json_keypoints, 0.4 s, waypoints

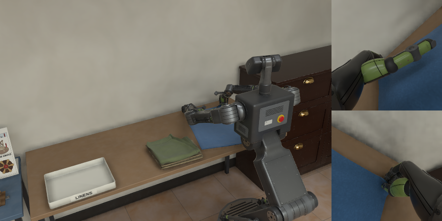R 708 -187 22, 5 -1 -100, 97 -24 6, 0, tips 18 47 123, 21 62 124, 6 51 127, -12 50 122, -28 52 109. L 741 104 5, 37 -10 -92, -89 24 -39, 41, tips 121 -21 50, 21 -75 125, 4 -79 125, -12 -76 122, -27 -78 109. Base. Camera -1207 1099 1166, 82 -34 -45, -41 -91 -6
{"right": {"points": [701.5, -185.5, 142.3, 698.3, -184.8, 21.9, 717.7, -189.6, 23.0], "thumb": [18.3, 47.2, 123.1], "index": [21.1, 62.1, 124.4], "middle": [5.6, 51.4, 127.4], "ring": [-12.3, 50.3, 122.0], "little": [-27.7, 52.3, 109.3]}, "left": {"points": [696.3, 116.2, 115.5, 714.0, 111.3, -7.0, 768.2, 96.9, 16.5], "thumb": [121.2, -21.3, 50.5], "index": [20.8, -75.3, 125.1], "middle": [4.4, -79.0, 124.7], "ring": [-12.4, -76.2, 121.8], "little": [-27.3, -77.7, 109.1]}, "base": [0.0, 0.0, 0.000]}

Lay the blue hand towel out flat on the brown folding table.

{"right": {"points": [703.2, -186.2, 140.3, 700.1, -185.6, 19.9, 719.5, -190.4, 21.1], "thumb": [19.6, 75.1, 107.0], "index": [20.1, 47.8, 119.6], "middle": [4.7, 36.9, 119.5], "ring": [-12.3, 50.9, 122.0], "little": [-27.8, 51.8, 109.3]}, "left": {"points": [697.5, 115.5, 113.2, 715.2, 110.6, -9.4, 770.6, 95.9, 15.0], "thumb": [121.4, -21.1, 49.8], "index": [20.8, -75.5, 125.2], "middle": [4.5, -79.3, 124.8], "ring": [-12.4, -76.1, 121.7], "little": [-27.7, -78.2, 109.2]}, "base": [0.4, 0.0, 0.000]}
